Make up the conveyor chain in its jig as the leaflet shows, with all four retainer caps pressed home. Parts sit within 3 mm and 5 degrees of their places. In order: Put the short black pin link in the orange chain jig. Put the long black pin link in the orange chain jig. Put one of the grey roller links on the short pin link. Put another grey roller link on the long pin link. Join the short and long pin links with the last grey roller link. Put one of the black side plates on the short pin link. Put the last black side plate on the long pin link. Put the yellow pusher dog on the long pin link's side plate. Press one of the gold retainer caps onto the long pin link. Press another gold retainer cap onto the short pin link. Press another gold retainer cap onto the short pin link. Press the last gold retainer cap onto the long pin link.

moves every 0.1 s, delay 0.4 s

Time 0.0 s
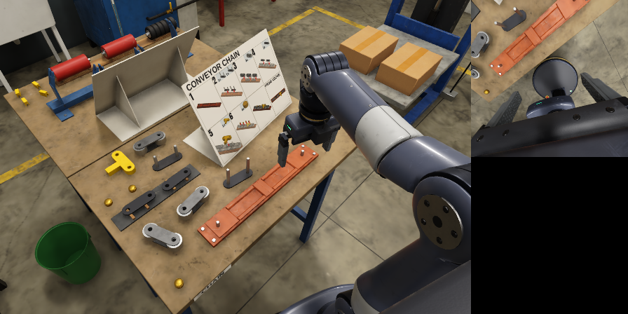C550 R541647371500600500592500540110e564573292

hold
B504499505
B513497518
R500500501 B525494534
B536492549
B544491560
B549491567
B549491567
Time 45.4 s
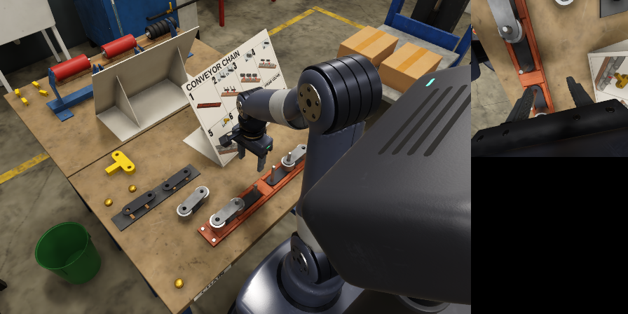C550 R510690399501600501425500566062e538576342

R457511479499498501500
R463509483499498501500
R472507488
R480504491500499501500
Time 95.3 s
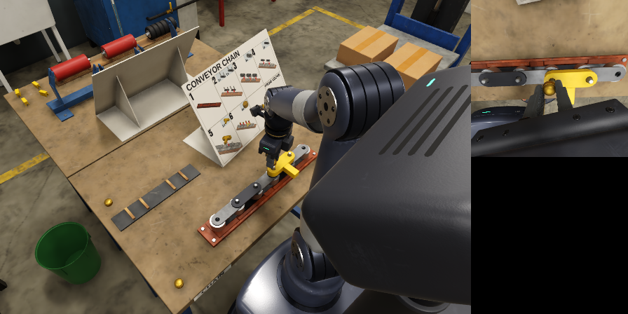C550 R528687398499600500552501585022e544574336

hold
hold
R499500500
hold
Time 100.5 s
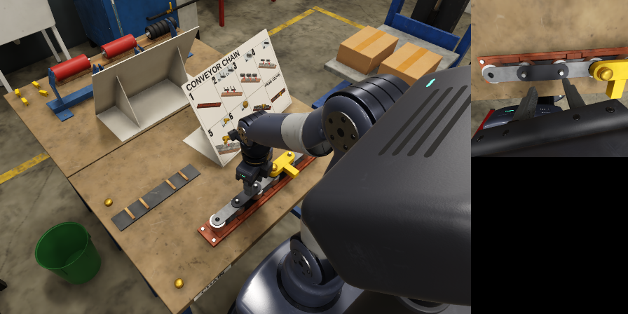C550 R512690377501600501554499584046e545573325

R465509461499502501500
R466510461
R465511460499501501500
R465511459499502501500
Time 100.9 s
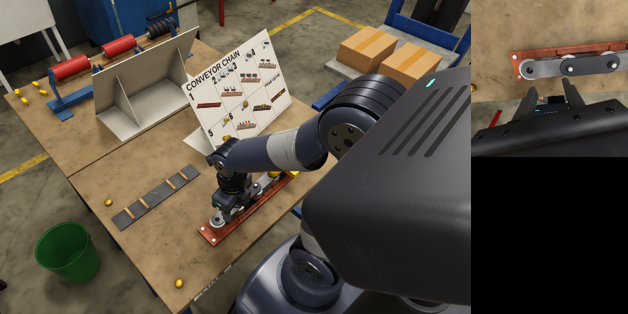C550 R499694361501600501556499583046e543573325

R466510459
R470509464499501500500
R473508468499501500500
R478506475499501501500
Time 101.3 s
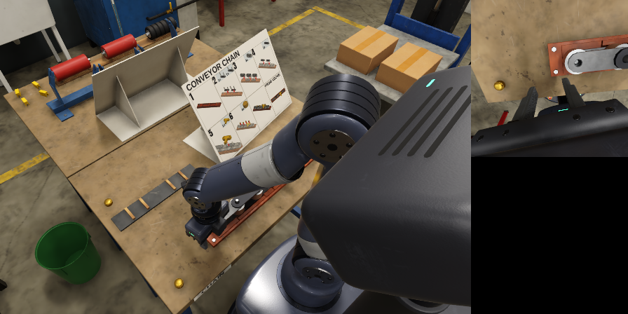C550 R485698344500600501558499582046e534574325

R484505482
R490503489
R495501494
R498500498
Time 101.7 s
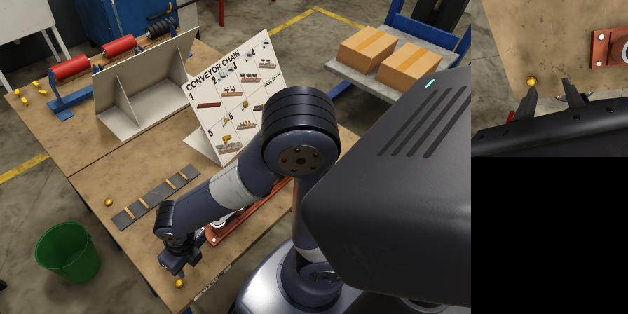C550 R470703325501600501560499580046e521577322

hold
hold
hold
hold
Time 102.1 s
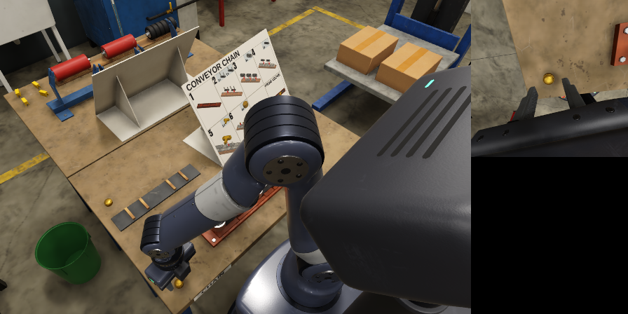C550 R465704319500600500560500580046e517578320

hold
R502499501
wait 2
R500501501500501500500
R500506501
R500511501
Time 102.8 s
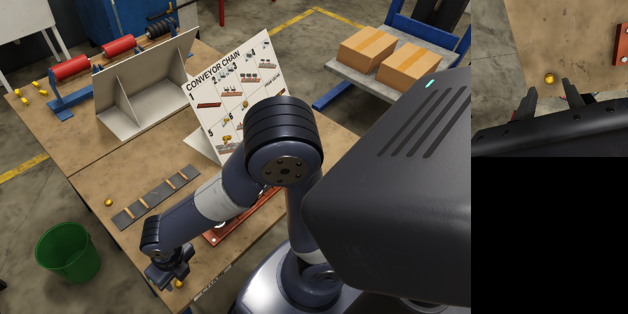C550 R465704319500600500560500580046e517578320

R500514501
R501515501
R501514501
R501511500
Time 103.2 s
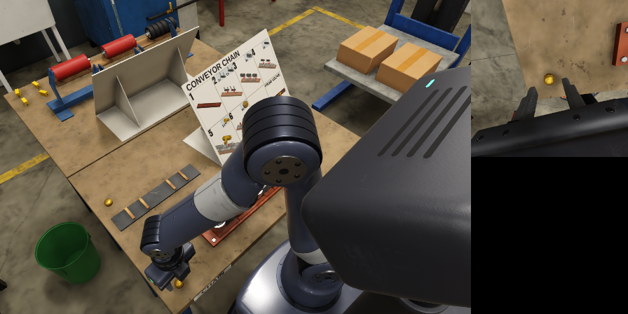C550 R465705319500600500561500580046e516579320

R501507499
R501504500
hold
hold
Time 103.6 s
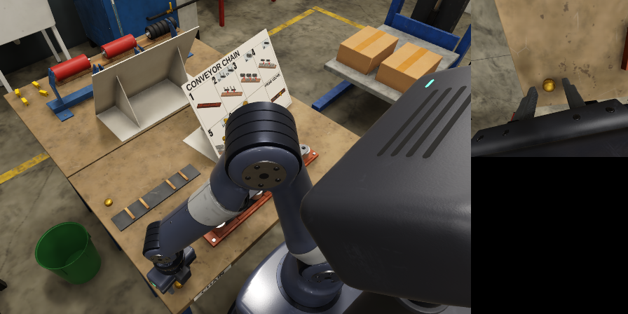C550 R465712320500600500561500580046e510581320

R501500500
hold
hold
hold
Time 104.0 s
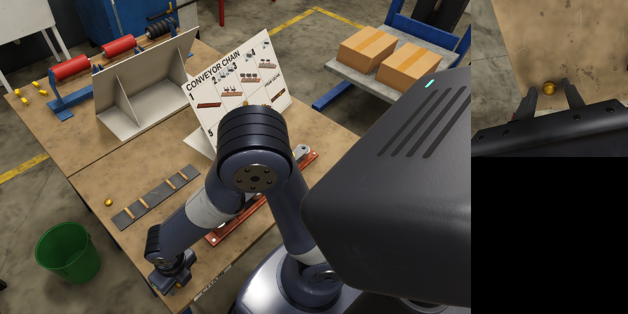C550 R465714319500600500561500580046e508582320

R501499500500500500460
R501499500500500500460
R501499501500500500460
R500500501500500500463
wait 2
R501495501
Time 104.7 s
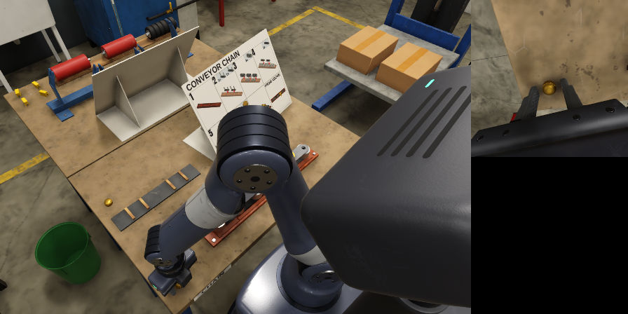C550 R465714319500600500561500580037e508582320

R501487502
R506480508
R513477518500499500500
R522478528500498500500
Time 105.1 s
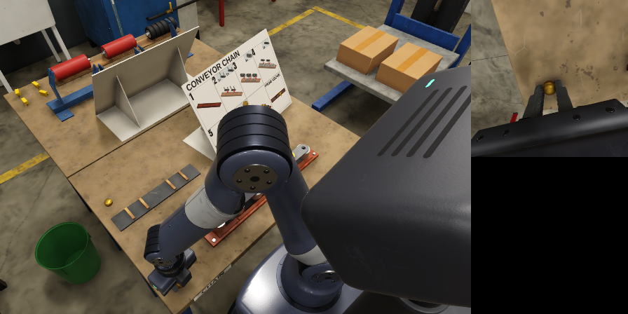C550 R465714319500600500561500580023e508582320

R529481536500497500500
R532485539
R532487539501498499500
R531487540501497499500
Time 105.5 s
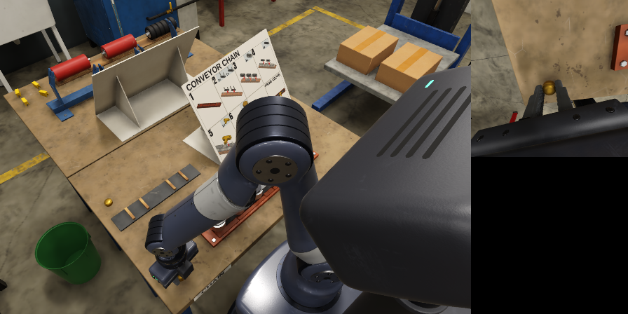C550 R467707323500600500560500580023e516579322

R530486540501497500500
R531487542501498500500
R530490543501498499500
R527493541501497499500
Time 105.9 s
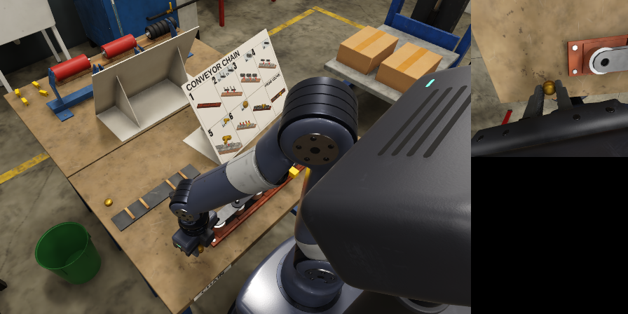C550 R479700339500600499557501582023e530575326

R524494538
R520496530501498499500
R515497522
R510498515
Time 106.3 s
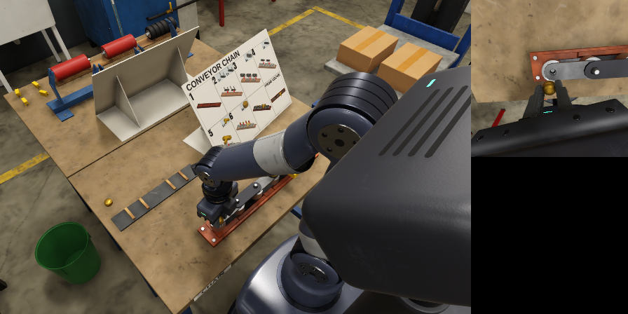C550 R492694357500600499554501584023e540574326

R507498510
R504499505500499500500
hold
hold
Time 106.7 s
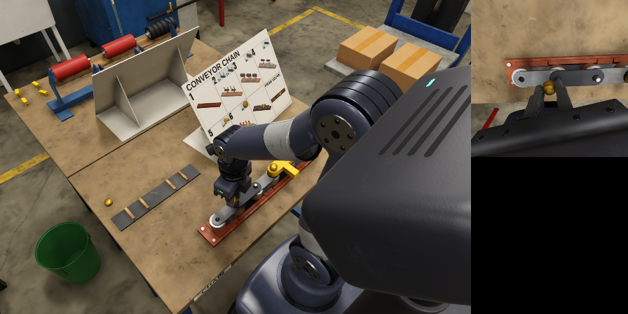C550 R500692370500600500552500586023e541574328

hold
hold
R501505500
R502511499
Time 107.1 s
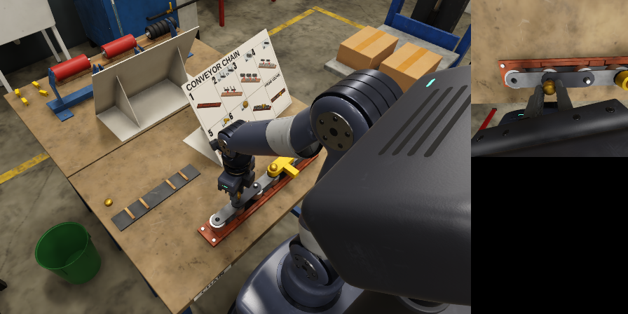C550 R502692373500600500551500586023e542574328

R502511499
R501508500
R500507500500501500500
R500506500
R500506500
